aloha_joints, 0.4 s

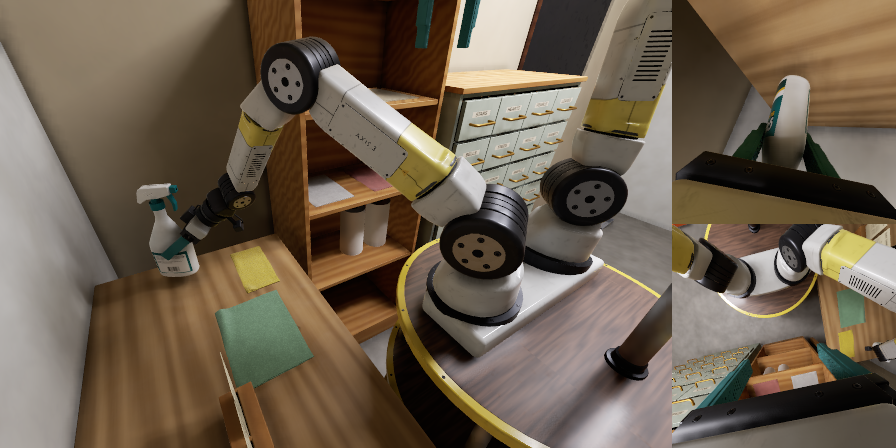R joints -39 0 6 80 -7 106 43, 355 30 1359, 0 0 -100, 0 100 0, 110. L joints 30 46 -3 96 -117 29 137, 646 624 871, 36 67 -65, -88 47 0, 56. Camera -147 581 1363, 73 -44 -53, -51 -86 1
[0.523, 0.806, -0.057, 1.670, -2.044, 0.513, 2.385, 0.51, -0.675, 0.008, 0.102, 1.389, -0.121, 1.852, 0.749, 1.00]

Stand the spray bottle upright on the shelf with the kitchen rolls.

[0.520, 0.795, -0.058, 1.676, -2.038, 0.516, 2.380, 0.42, -0.675, 0.008, 0.102, 1.389, -0.121, 1.852, 0.749, 1.00]
